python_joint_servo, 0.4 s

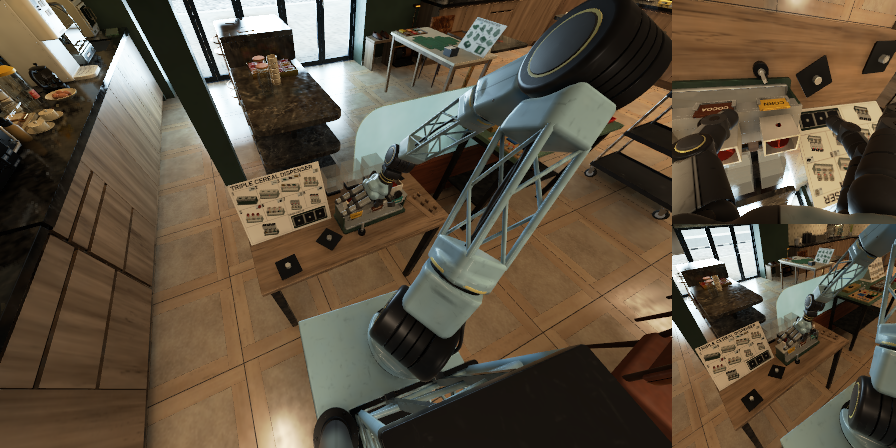R joints 58 36 42 124 -6 26 -114, 589 -125 203, 16 31 -94, -15 95 29, 122, tips 0 -75 176, 30 125 156, 0 70 178, -30 125 157. Torso joints 556. Base. Camera 10 181 938, 57 -18 -80, -30 -96 0
arm.servo_j([1.015, 0.633, 0.730, 2.162, -0.105, 0.453, -1.995])
arm.gripper.move(0.122)
arm.move_thumb(0.000, -0.075, 0.176)
arm.move_index(0.030, 0.125, 0.156)
arm.move_middle(0.000, 0.070, 0.178)
arm.move_ring(-0.030, 0.125, 0.157)
torso.move(0.556)
base.move(0.000, 0.000, 0.000)

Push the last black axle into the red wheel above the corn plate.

arm.servo_j([1.098, 0.621, 0.780, 2.286, -0.138, 0.199, -2.070])
arm.gripper.move(0.095)
arm.move_thumb(0.000, -0.064, 0.175)
arm.move_index(0.030, 0.125, 0.157)
arm.move_middle(0.000, 0.052, 0.178)
